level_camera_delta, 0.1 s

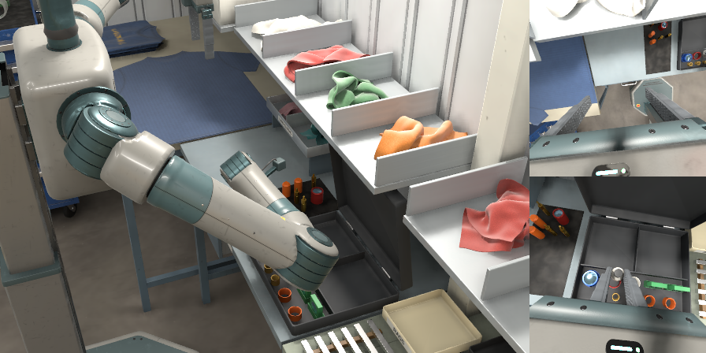R 36 1087 1279, 44 88 17, 36 0 -93, 29. L -193 775 1737, 0 100 0, 35 0 -94, 128. Base. Camera 1191, -1 58 82, 100 2 0

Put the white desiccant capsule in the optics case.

R510510443500500500495 L500500500 B500500500
